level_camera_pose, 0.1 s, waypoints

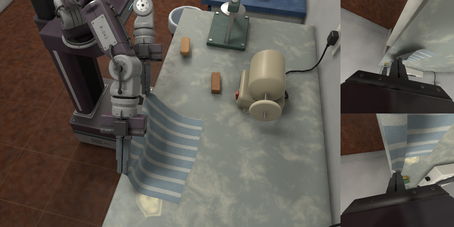R -127 676 318, -7 74 -67, 99 0 -10, 2. L -80 675 587, 3 60 -80, 100 0 3, 2. Camera 772, 0 81 59, 100 0 0
R468669330493574433599500490002 L480669397503560420600500503002

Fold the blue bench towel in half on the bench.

R467663337493574433600500491000 L479663404503559420600500504000
